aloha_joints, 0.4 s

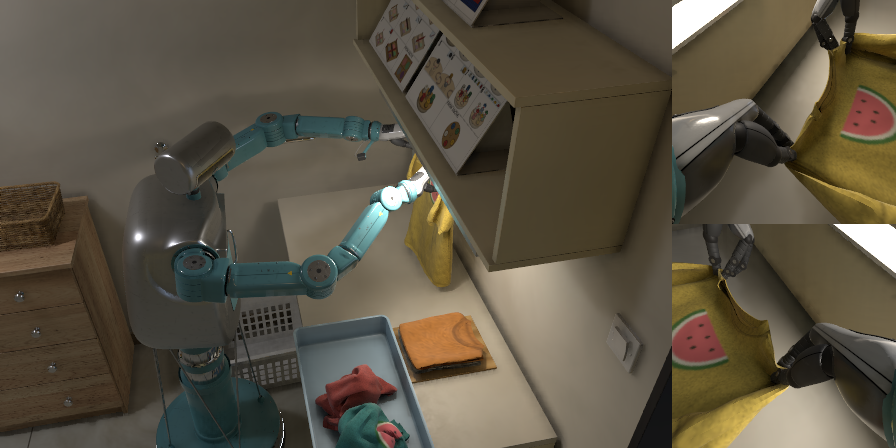R joints 92 12 -61 61 26 -28 19, 780 -22 409, 81 13 -57, 43 52 74, 0, tips 15 39 126, 18 53 126, 4 48 126. L joints 109 40 -94 69 54 -7 21, 775 214 407, 82 -12 -57, -44 51 -74, 0, tips 13 -38 125, 19 -51 126, 4 -50 125. Torso joints 279. Base. Camera 255 -1419 1378, 12 79 -60, 99 -17 -3
[1.896, 0.695, -1.643, 1.199, 0.940, -0.130, 0.361, 0.00, 0.013, -0.038, 0.125, 0.019, -0.051, 0.126, 0.004, -0.050, 0.125, 1.613, 0.209, -1.066, 1.066, 0.458, -0.497, 0.333, 0.00, 0.015, 0.039, 0.126, 0.018, 0.053, 0.126, 0.004, 0.048, 0.126, 0.279, 0.000, 0.000, 0.000]

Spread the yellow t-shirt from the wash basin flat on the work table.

[1.759, 0.549, -1.468, 0.939, 0.838, -0.060, 0.378, 0.00, 0.017, -0.061, 0.116, 0.020, -0.035, 0.119, 0.005, -0.043, 0.122, 1.599, 0.048, -0.963, 0.738, 0.283, -0.292, 0.402, 0.00, 0.017, 0.062, 0.117, 0.019, 0.037, 0.120, 0.005, 0.041, 0.123, 0.279, 0.000, 0.000, 0.000]
